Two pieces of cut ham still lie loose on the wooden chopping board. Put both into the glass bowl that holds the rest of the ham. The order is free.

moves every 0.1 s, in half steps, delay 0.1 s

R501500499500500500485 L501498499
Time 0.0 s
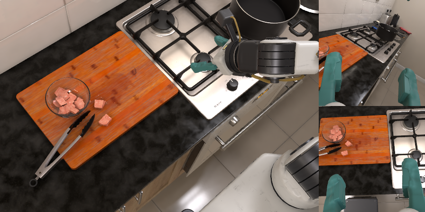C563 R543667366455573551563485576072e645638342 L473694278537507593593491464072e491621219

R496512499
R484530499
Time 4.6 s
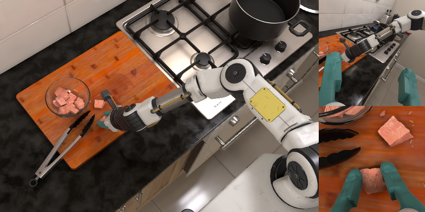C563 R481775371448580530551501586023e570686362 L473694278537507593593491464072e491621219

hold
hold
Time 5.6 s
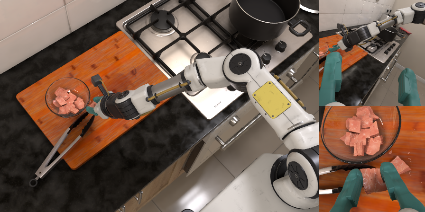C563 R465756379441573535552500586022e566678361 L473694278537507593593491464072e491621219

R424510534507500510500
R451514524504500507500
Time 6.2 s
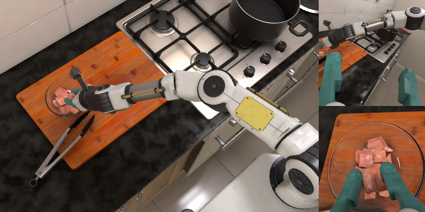C563 R455759383439570537552500586022e555684352 L473694277537507593593491464072e491621219

R503498500
hold
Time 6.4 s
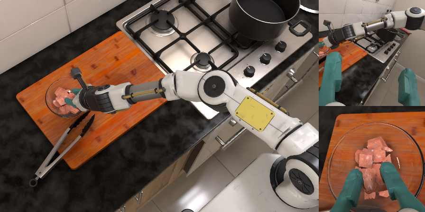C563 R455759383438569537551500586022e555685352 L473694278537507593593491464072e491621219

hold
hold
hold
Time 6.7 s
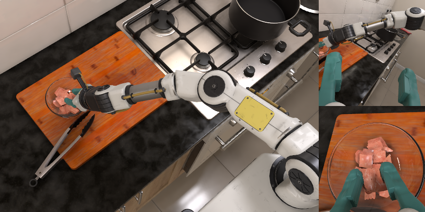C563 R455759383438569537551500586022e555685352 L473694277537507593593491464072e491621219

R504496499
hold
hold
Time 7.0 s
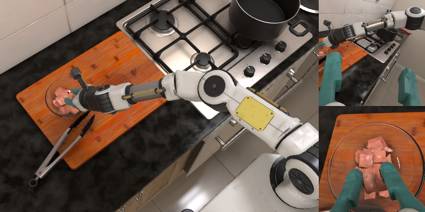C563 R455758383438569537551500586022e556684352 L473694278537506593593491464072e491621219

R506498500
hold
hold
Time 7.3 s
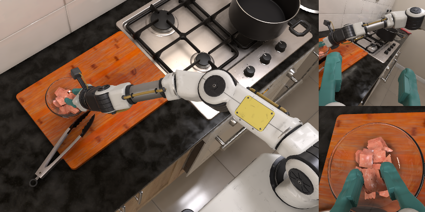C563 R456758383438569537551500586022e556684353 L473694278537506593593491464072e491621219

hold
R500518500
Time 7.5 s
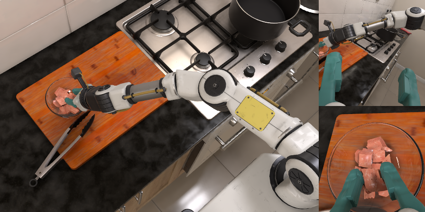C563 R456758383438569537551500586022e556684353 L473694278537507593593491464072e491621219

R499538501
R499544501
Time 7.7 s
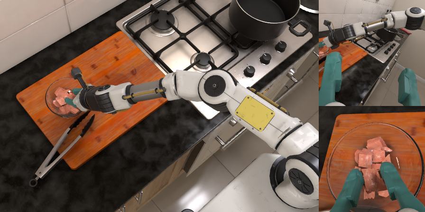C563 R455761383438569537552500586022e554687350 L473694278537507593593491464072e491621219

R501536501500502500524
R503522500
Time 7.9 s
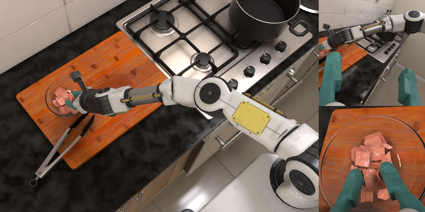C563 R455765383438570537552500586022e553690348 L473694278537507593593491464072e491621219

R503510497
hold
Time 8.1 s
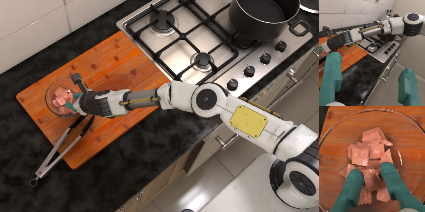C563 R455768383439570538552500585032e552692346 L473694278537507593593491464072e491621219

hold
R504498499
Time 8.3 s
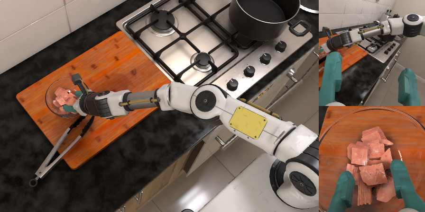C563 R455768383439570538552500585046e552692346 L473694278537507593593491464072e491621219

hold
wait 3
R508474497500496500500
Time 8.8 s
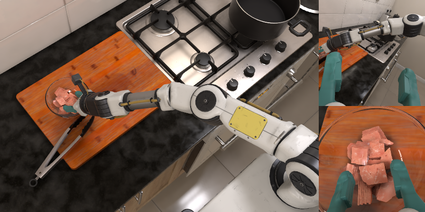C563 R455768383439570538552500585046e552692346 L473694278537506593593491464072e491621219

R514450497500492500500
R531438500500480500500
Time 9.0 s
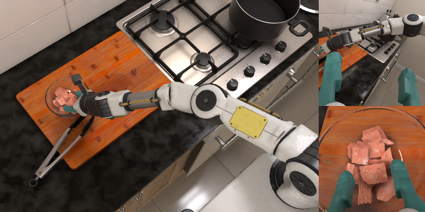C563 R455765383438570537551500586046e555688351 L473694277537506593593491464072e491621219

R550448501499468499500
R567472507499460496500e560448553
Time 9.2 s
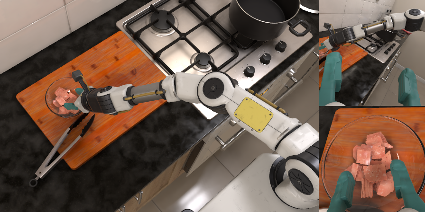C563 R458759383436570532544499590046e560681357 L473694277537506593593491463072e491621219

R574494508497458494500
R567508507497466497500
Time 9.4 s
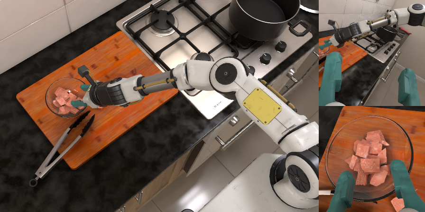C563 R466757384433571520527499596046e566677361 L473694278537506593593491464072e491621219

R555510510499474499500e527480515 Le500500500
R547512507500478497500e551524522
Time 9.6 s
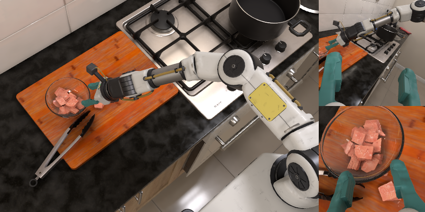C563 R471758385432571514520500598046e568674363 L473694278537506593593491464072e491621219

R542514503500478497500e571556522
R542522503499476499500e574578514
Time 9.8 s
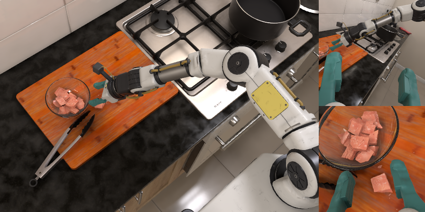C563 R476760385432573508511499599046e574678365 L473694277537506593593491464072e491621219

R537524503497480500500e552570504
R521514501e527542498
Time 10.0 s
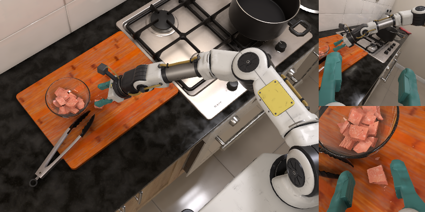C563 R479762386432573504505500600046e580686366 L473694278537507593593491464072e491621219

R508504500500494500500
L501500499
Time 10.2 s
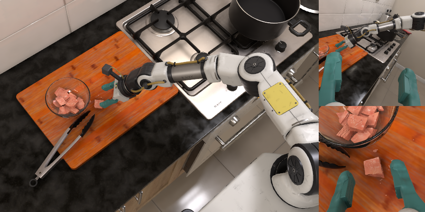C563 R480764386431573501502500600046e582687366 L473694278537507593593491464072e491621219

R501498499
hold
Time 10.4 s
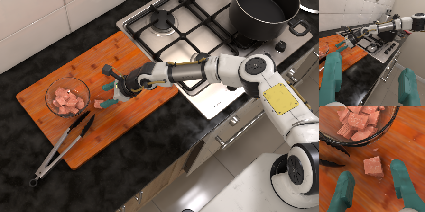C563 R480764386432573501501500600046e582688366 L473694278537507593593491464072e491621219

hold
R493512499500498497500
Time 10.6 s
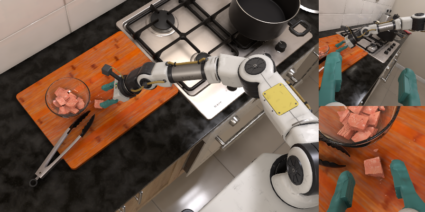C563 R480764386432573501501500600046e582688366 L473694278537507593593491464072e491621219

R480528497500496494500
R477538494501494493500
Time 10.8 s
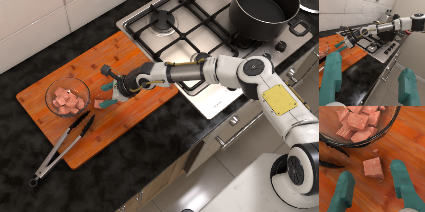C563 R477767386433575499499501600046e579691364 L473694278537507593593491464072e491621219

R480540494501494493500
R487534496501496496500
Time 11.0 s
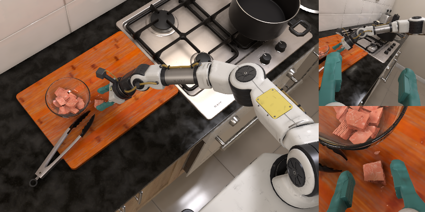C563 R476770385435576498498500600046e574694361 L473694278537507593593491464072e491621219

R493526499501498499472
R500516500
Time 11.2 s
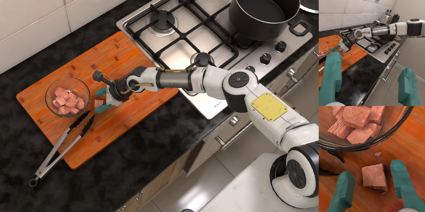C563 R474774385436576498497500600046e572697358 L473694278537507593593491464072e491621219

R503508500
hold
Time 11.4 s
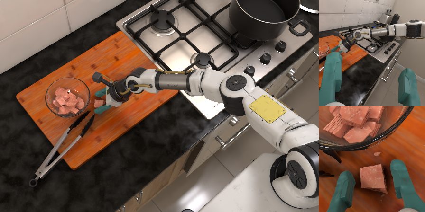C563 R475775385436576498497500600021e571698358 L473694278537507593593491464072e491621219

hold
R503498500500500500497
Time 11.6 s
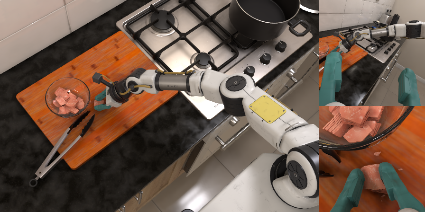C563 R475775385436576498497500600019e571698357 L473694278537507593593491464072e491621219

hold
hold
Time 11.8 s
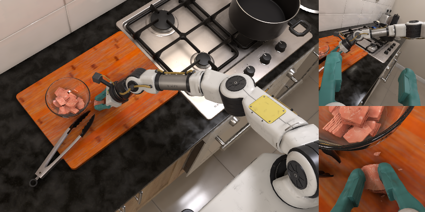C563 R475775385436576498497500600016e571698357 L473694278537507593593491464072e491621219

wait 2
R504480499
R507458499500502500500
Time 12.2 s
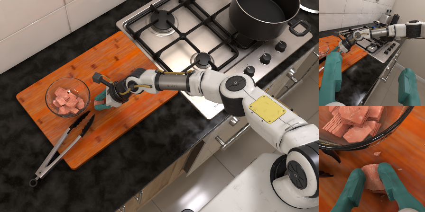C563 R475775385436576498497500600016e572697358 L473694278537507593593491464072e491621219

R508428500500512503500
R508410500500522506500
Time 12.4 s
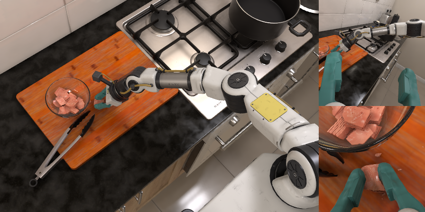C563 R475767385435576500500499600016e575691362 L473694278537506593593491464072e491621219

R489412497501530507500
R462428493501534507500e422372479 Le500500500
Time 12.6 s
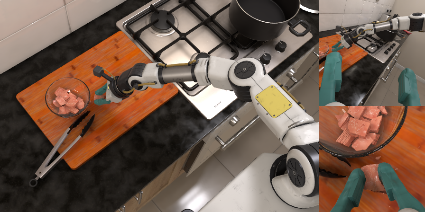C563 R475759386434574508510499599016e574679365 L473694278537506593593491464072e491621219

R433456490500534508500e395414450 Le500500500
R422484491500530508500e415488450 Le500500500
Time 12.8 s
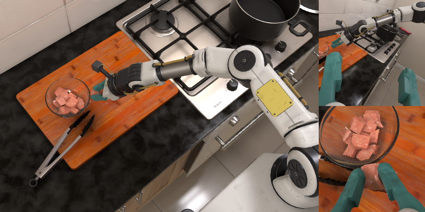C563 R470754385433573514519499598016e564669360 L473694278537507593593491464072e491621219

R428510490501528507500
R448524496503524506500
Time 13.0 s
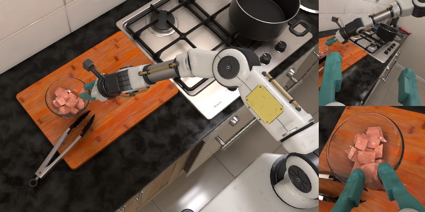C563 R462754384433571520529500596016e558672356 L473694277537506593593491464072e491621219

R467526499501516504500
R486516500500508503500
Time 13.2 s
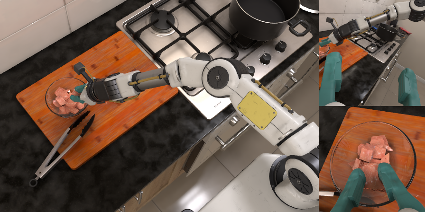C563 R456758383434570526537500593016e555678353 L473694278537507593593491464072e491621219

hold
hold
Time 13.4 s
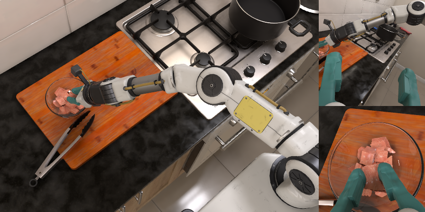C563 R456758384434570527538500593016e554679352 L473694278537507593593491464072e491621219

hold
R504500499501500501500
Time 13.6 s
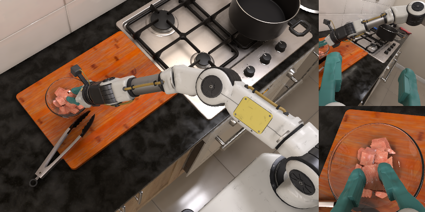C563 R456758383434570527538500593016e554679352 L473694278537507593593491464072e491621219

hold
R503504500
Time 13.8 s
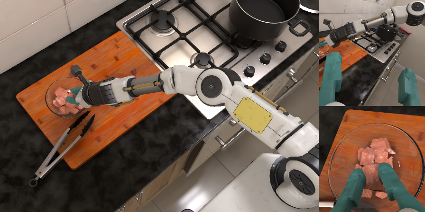C563 R456758383433569527538500593016e554679352 L473694278537507593593491464072e491621219

R500518500
R500530500
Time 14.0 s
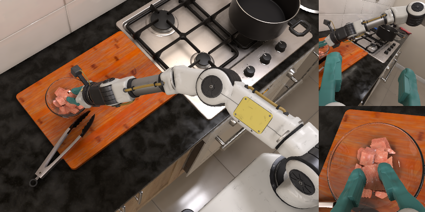C563 R455759384433569527538500593016e553681351 L473694278537507593593491464072e491621219

R503532500
R501524499501500501523
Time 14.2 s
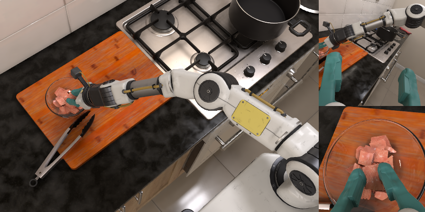C563 R455763384433569527538500593016e552684349 L473694278537507593593491464072e491621219

R503516500
hold
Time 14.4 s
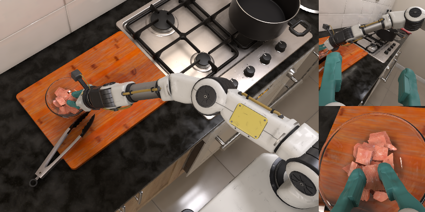C563 R455766384433569527538500593016e552686348 L473694278537507593593491464072e491621219

R503500500
hold
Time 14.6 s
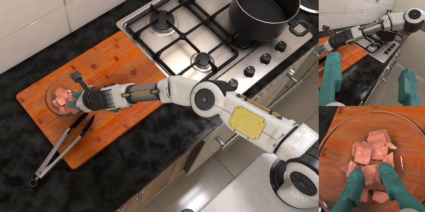C563 R455766384433569528538500593035e551687348 L473694278537507593593491464072e491621219

hold
hold
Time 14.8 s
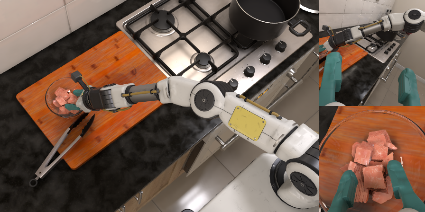C563 R455766384433569528538500593039e551687348 L473694278537507593593491464072e491621219

hold
R508478497
R516458493
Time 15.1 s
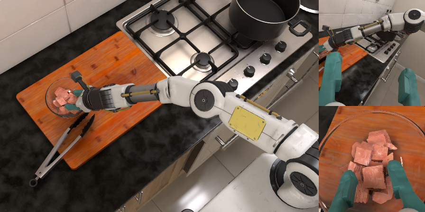C563 R455765384433569528538500593039e552686348 L473694278537506593593491464072e491621219

R528436489499500499500
R542426480499500499533
